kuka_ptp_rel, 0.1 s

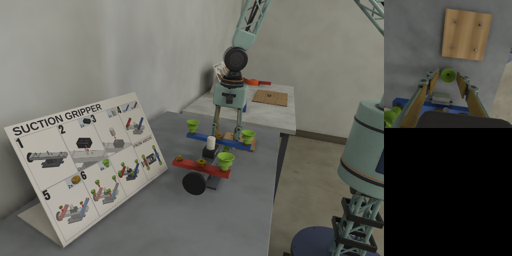R joints 73 47 118 1 16 106, 223 -644 54, 0 0 -100, 1 100 0, 62. Torso joints 240. Base. Camera 1179 -485 500, -88 -28 -38, -33 94 6

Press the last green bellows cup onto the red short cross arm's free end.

PTP_REL {A1 0.00, A2 0.42, A3 -0.30, A4 -0.03, A5 0.16, A6 0.03}
GRIP(42.1)
